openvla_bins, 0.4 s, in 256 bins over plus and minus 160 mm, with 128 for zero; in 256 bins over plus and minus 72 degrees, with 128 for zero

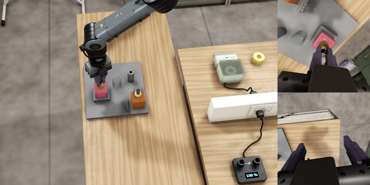R -297 -464 1796, -1 57 82, -21 -80 56, 94. L -159 -49 1681, -1 57 82, -85 43 -31, 14. Base. Camera 1474, 1 -57 -82

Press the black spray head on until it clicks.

128 128 128 128 128 128 255 128 131 132 128 128 128 0 128 128 128
